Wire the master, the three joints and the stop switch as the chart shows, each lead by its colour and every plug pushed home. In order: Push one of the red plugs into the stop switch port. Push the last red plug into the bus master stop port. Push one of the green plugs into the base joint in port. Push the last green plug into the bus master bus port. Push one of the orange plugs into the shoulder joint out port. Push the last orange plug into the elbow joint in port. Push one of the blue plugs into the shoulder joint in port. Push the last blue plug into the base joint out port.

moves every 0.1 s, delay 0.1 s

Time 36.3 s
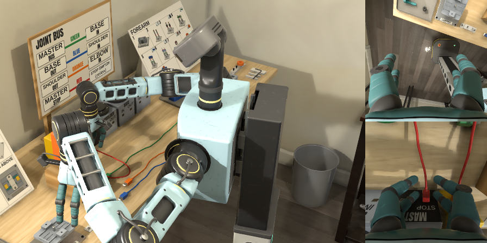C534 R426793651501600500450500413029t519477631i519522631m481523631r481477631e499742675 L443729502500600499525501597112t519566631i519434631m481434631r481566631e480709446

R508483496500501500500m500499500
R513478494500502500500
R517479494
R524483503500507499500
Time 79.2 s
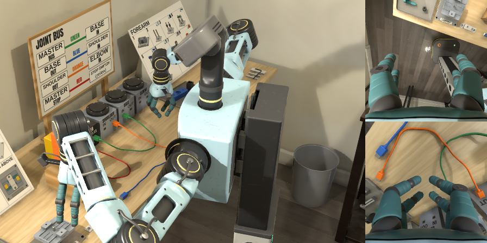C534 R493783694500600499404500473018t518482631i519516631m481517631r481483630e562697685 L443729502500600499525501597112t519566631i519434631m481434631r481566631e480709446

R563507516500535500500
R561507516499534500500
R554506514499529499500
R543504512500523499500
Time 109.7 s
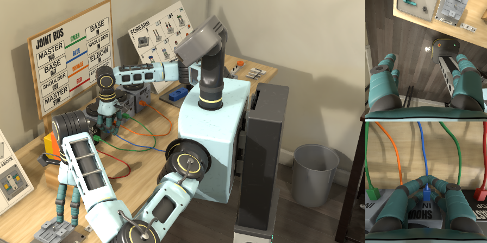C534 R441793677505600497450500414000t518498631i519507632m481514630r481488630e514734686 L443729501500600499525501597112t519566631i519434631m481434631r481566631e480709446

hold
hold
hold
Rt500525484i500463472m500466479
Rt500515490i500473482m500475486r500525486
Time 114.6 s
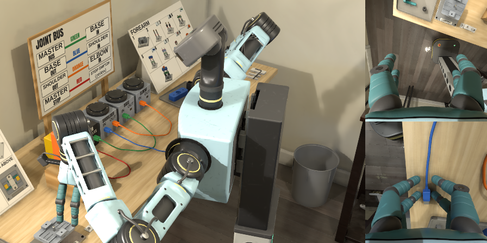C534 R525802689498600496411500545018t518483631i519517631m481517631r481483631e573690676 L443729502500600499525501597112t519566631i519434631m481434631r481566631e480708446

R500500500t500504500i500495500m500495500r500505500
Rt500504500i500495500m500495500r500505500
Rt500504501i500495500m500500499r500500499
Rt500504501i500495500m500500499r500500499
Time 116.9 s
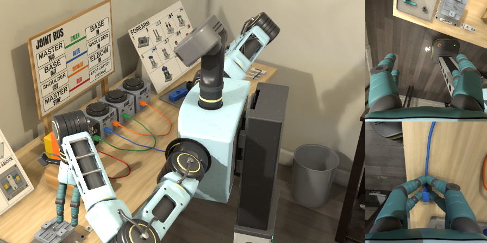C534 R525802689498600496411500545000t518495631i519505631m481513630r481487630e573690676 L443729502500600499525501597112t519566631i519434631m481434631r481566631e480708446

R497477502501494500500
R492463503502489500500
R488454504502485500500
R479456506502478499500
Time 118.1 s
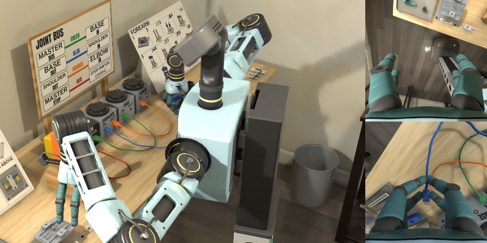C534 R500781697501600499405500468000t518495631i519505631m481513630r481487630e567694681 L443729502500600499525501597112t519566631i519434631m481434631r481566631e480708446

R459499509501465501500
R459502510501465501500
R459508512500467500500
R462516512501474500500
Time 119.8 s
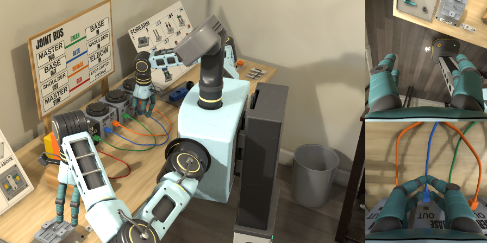C534 R470793708501600499448500414000t518495631i519505631m481513630r481487630e543718692 L443729502500600499525501597112t519566631i519434631m481434631r481566631e480708446

R495501504
R495501504501499500500
R495500503
R495499503
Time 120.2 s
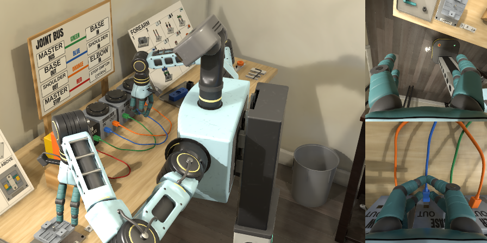C534 R468793709501600500449500414000t518495631i519505631m481513630r481487630e541720692 L443729502500600499525501597112t519566631i519434631m481434631r481566631e480708446

R495499503
R495499504
R495500503
R495499503
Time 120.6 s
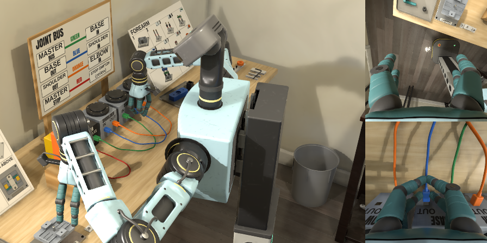C534 R466793711501600500449501414000t518495631i519505631m481513630r481487630e538722692 L443729502500600499525501597112t519566631i519434631m481434631r481566631e480708446

R494499504
R494500504
R493500505
R492500505
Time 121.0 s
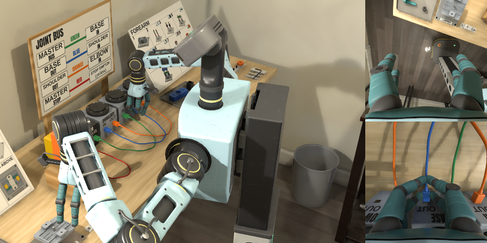C534 R464793712502600500449501414000t518495631i519505631m481513630r481487630e536724692 L443729501500600499525501597112t519566631i519434631m481434631r481566631e480708446

R491500505
R492500505
R491500506
R489501507
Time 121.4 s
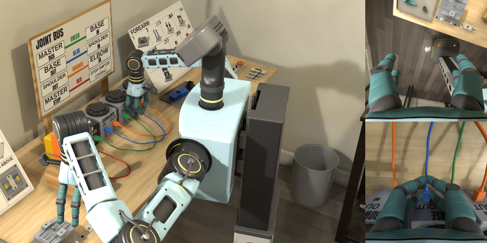C534 R463793712502600500449501414000t518495631i519505631m481513630r481487630e535725691 L444729501500600499525501597112t519566631i519434631m481434631r481566631e480708446

R499502501500500500500
R499501501500500501500
hold
hold
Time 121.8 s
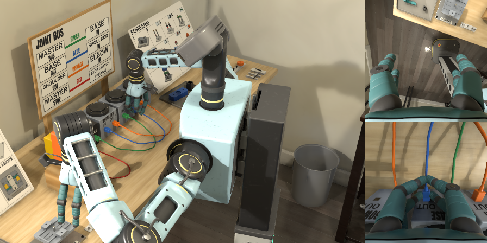C534 R463793712502600500449501414000t518495631i519505631m481513630r481487630e535724692 L443729501500600499525501597112t519566631i519434631m481434631r481566631e480708446

hold
hold
R499501500
R501501499
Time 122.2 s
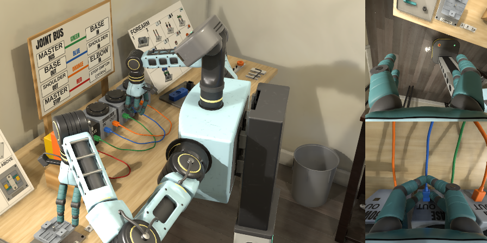C534 R463793712502600500449500414000t518495631i519505631m481513630r481487630e535724692 L443729501500600499525501597112t519566631i519434631m481434631r481566631e480708446

R502501499
R501501500500500501500
R501500500
hold
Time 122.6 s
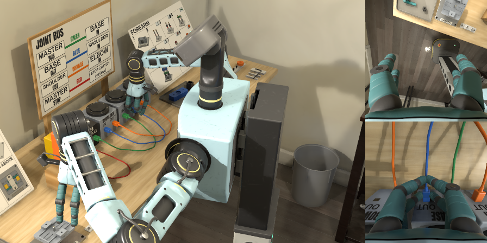C534 R463793712501600500449500414000t518495631i519505631m481513630r481487630e536724692 L443729502500600499525501597112t519566631i519434631m481434631r481566631e480708446

hold
Rt500524485i500465473m500467479r500533479
Rt500515491i500475483m500475487r500525487
Rt500497498i500498495m500493497r500506497
Rt500484500i500515499m500507500r500493500
Rt500482501i500518500m500509501r500490501
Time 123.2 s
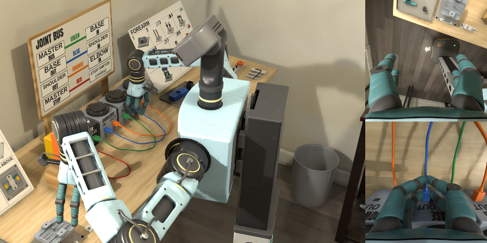C534 R464793712501600500449500414000t518493630i519506630m481514630r481486630e537723692 L443729502500600499525501597112t519566631i519434631m481434631r481566631e480708446

Ri500519501m500510501r500490501
R501500499t500494501i500509501m500507501r500494501
Rt500499500m500502500r500498500
R502498499i500499500
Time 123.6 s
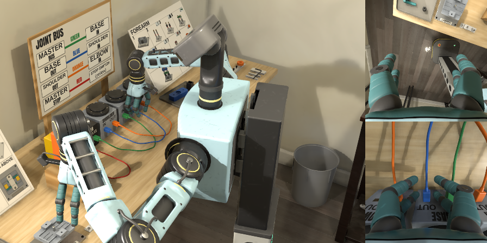C534 R464793712501600500449500414030t518477631i519523631m481523631r481477631e537723692 L443729502500600499525501597112t519566631i519434631m481434631r481566631e480708446

R504490497500501500500
R507481495i500499500
R511477493
R514478490
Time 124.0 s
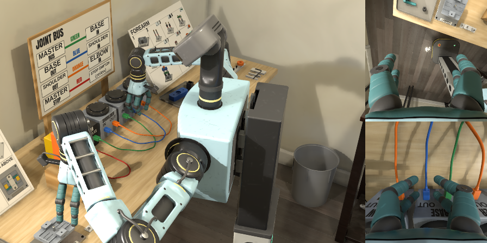C534 R465789711500600500449500414029t518478631i519522631m481522631r481478631e538722692 L443729502500600499525501597112t519566631i519434631m481434631r481566631e480708446

R518477485
R521474479500498499500
R526468471500496499500
R529463465499494500500t500494500i500506500m500506500r500494500
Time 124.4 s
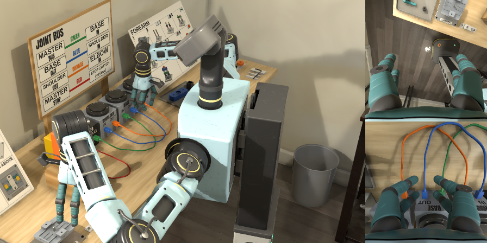C534 R472780704501600501450501413028t518478631i519522631m481522631r481478631e547713691 L443729502500600499525501597112t519566631i519434631m481434631r481566631e480708446

R531461460499493500500t500482500i500518500m500518500r500482500
R531461457499492499500t500471500i500530500m500529500r500471500
R531463457499491499500t500464500i500537500m500537500r500463500
R529467459499490499500t500472500i500531500m500530500r500470500
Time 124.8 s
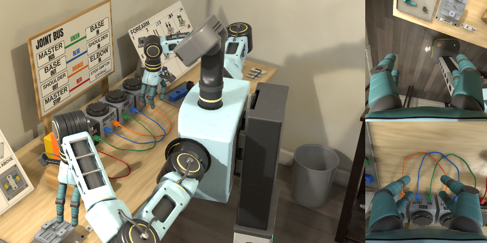C534 R481768692500600501457501410068t518457632i519541632m481541632r481459632e556704688 L443729502500600499525501597112t519566631i519434631m481434631r481566631e480708446

R524474466499491499500t500483499
R518481474499493499500
R511489484
hold
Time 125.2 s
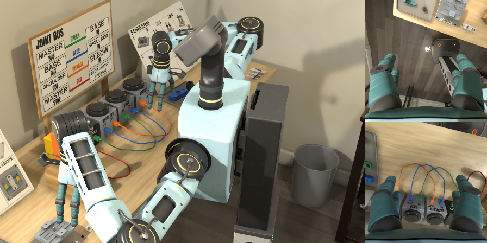C534 R488759680501600502466502406112t518434631i519566631m481565631r481435631e564697684 L443729502500600499525501597112t519566631i519434631m481434631r481566631e480708446

hold
R501499500499500500500
hold
hold
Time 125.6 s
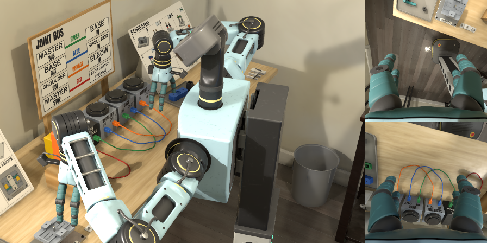C534 R489758679501600500467501406112t518434631i519567631m481566631r481434631e565696683 L443729502500600499525501597112t519566631i519434631m481434631r481566631e480708446

hold
hold
hold
hold
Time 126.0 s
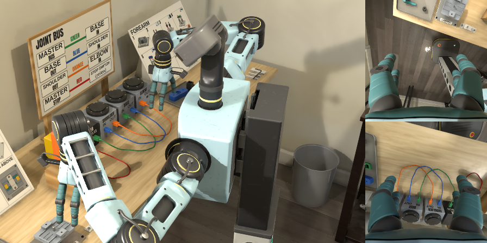C534 R489758679501600500467501406112t518434631i519567631m481566631r481434631e565696683 L443729502500600499525501597112t519566631i519434631m481434631r481566631e480708446

hold
hold
hold
hold
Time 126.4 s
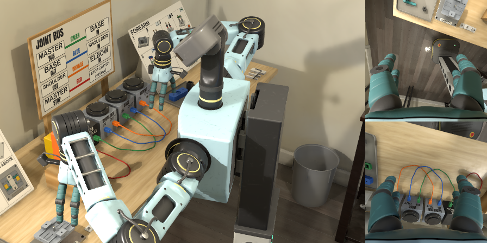C534 R489758679501600500467501406112t518434631i519567631m481566631r481434631e565696683 L443729502500600499525501597112t519566631i519434631m481434631r481566631e480708446

done
